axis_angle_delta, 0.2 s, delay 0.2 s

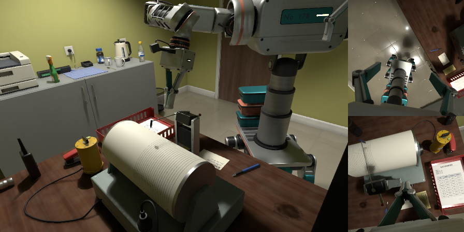R 474 -592 1034, 25 -22 -94, -70 -71 -1, 0. L 419 -10 1202, 0 0 -100, 0 -100 0, 144. Camera 1108 -559 1317, -89 -3 -46, 0 100 -5

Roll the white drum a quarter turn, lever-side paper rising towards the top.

right position: 4.5 -5.5 -4.6; rotation: -0.92 0.28 -0.27 0.8
left position: 0.0 0.0 0.0
